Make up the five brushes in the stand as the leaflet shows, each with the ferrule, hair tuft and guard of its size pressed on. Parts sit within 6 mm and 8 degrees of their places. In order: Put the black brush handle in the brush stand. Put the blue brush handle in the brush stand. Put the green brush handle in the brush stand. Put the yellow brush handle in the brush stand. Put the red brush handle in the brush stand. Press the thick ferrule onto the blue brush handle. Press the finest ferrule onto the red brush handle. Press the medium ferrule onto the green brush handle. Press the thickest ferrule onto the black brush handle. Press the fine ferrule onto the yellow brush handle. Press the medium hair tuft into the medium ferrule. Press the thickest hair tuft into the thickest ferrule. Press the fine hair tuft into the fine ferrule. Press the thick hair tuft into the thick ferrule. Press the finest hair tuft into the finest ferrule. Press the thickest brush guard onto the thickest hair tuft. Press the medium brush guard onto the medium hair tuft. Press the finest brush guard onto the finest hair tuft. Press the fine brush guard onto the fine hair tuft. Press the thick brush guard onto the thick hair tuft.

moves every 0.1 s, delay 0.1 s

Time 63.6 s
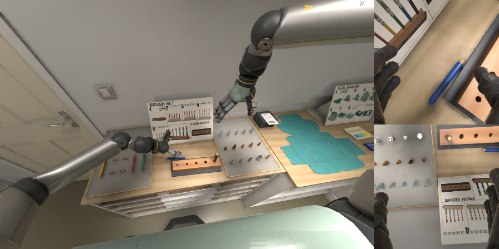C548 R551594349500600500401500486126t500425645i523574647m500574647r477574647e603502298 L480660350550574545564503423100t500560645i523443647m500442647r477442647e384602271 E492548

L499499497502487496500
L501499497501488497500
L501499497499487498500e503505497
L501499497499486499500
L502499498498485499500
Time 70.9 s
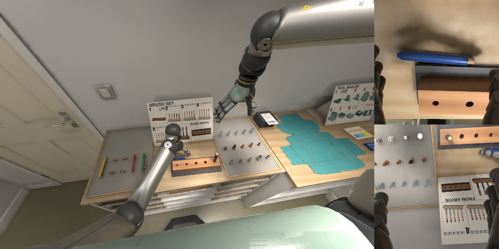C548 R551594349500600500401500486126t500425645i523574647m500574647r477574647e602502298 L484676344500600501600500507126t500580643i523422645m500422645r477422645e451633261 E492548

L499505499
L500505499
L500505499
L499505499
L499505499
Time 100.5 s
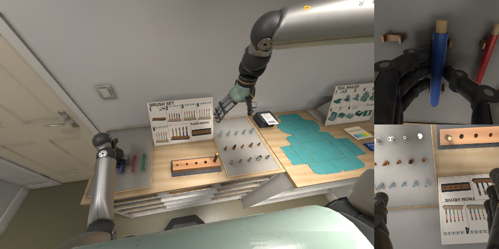C548 R551594349500600500401500486126t500425645i523574647m500574647r477574647e603502298 L402680333500600500599500515011t500515645i523487647m500487646r477487647e430637249 E492548

hold
hold
Le507500502
Le512501503
Le511500505
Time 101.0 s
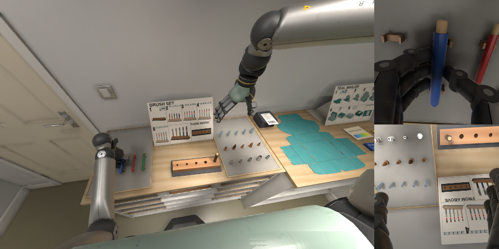C548 R551594349500600500401500486126t500425645i523574647m500574647r477574647e603502298 L402680333500600500599500515011t500516645i523488646m500487646r477487646e431637249 E492548

Le510499506
Le510499507
Le509498508
Le508498509
L500499499e508497510
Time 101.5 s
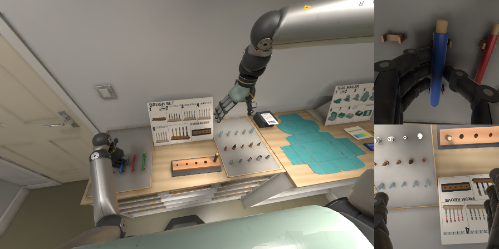C548 R551594349500600500401500486126t500425645i523574647m500574647r477574647e603502298 L402680333500600500599500515011t500516645i523488646m500487646r477487646e437637252 E492548

Le507496512
Le507495513
Le506495514
Le505495514
Le505494516
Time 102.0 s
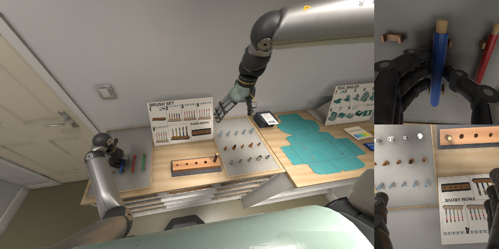C548 R551594349500600500401500486126t500425645i523574647m500574647r477574647e603502298 L402680333500600500599500515011t500516645i523488646m500487646r477487646e441635257 E492548

L500498499501500500500
L500497500503500500500e502498504
L499494499505500501500
L499490500508500501500
L499488500512500502500
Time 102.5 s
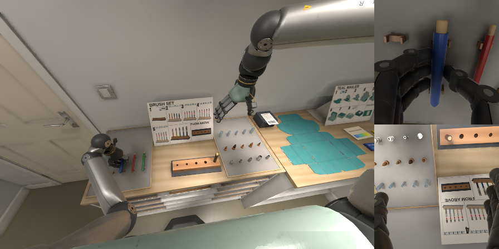C548 R551594349500600500401500486126t500425645i523574647m500574647r477574647e603502298 L402678333499600506599500515011t500516645i523488646m500487646r477487646e445634261 E492548

L499486501514500502500
L500487501514501502500
L500489503514501502500
L502490503514502501500
L504490503514504501500
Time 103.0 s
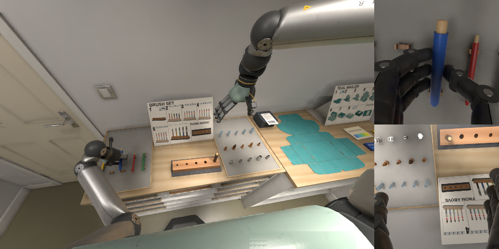C548 R551594349500600500401500486126t500425645i523574647m500574647r477574647e602502298 L402672336496595531599500514011t500516645i523488646m500487646r477487646e449636253 E492548

L507490504514505501500
L508491504515505501500e495506479
L511492504515506500500
L512493504514507500500
L514493505514508500500
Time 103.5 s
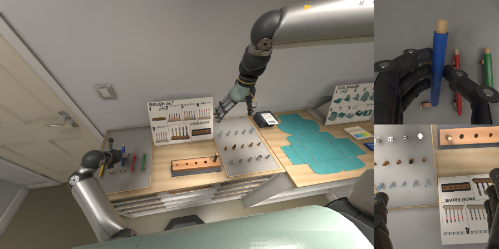C548 R551594349500600500401500486126t500425645i523574647m500574647r477574647e602502298 L407667339499583555600499504011t500516645i523488646m500487646r477488646e450639242 E492548

L516494505514508500500
L517493504514508499500
L517492503513508499500
L517493503513508499500
L518494504513507499500
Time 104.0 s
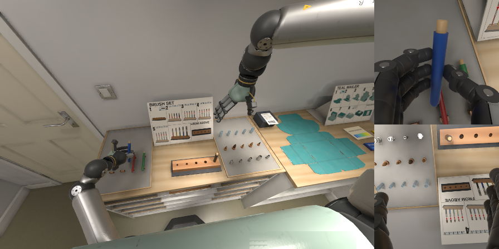C548 R551594350500600500401500486126t500425645i523574647m500574647r477574647e602502298 L416663343509567574599499488011t500516645i523488646m500487646r477488646e450640230 E492548

L519494502512506499500t500487495i500506498r500506498e506498484
L520493500512505498500e500498480
L522493499513505497500e501498480
L526494498513506497500e500499478
L530494496513506497500e503498478
